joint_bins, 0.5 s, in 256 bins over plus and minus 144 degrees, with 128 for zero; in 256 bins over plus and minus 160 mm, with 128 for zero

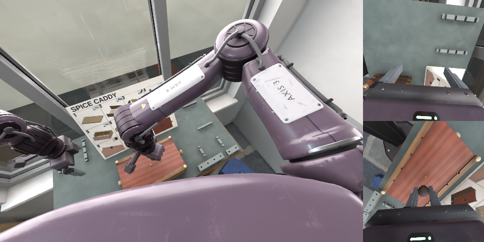R joints 98 -7 -113 103 -65 3 -134, 309 87 145, -1 0 -100, 46 89 -1, 26. L joints 70 88 -86 119 -75 -9 49, 340 388 149, 0 0 -100, 94 33 0, 110. Torso joints 835. Base. Camera 122 -6 711, 52 -8 -85, -15 -99 0

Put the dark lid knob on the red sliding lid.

126 125 126 125 130 127 125 1 128 128 128 128 128 128 128 255 128 128 128 128
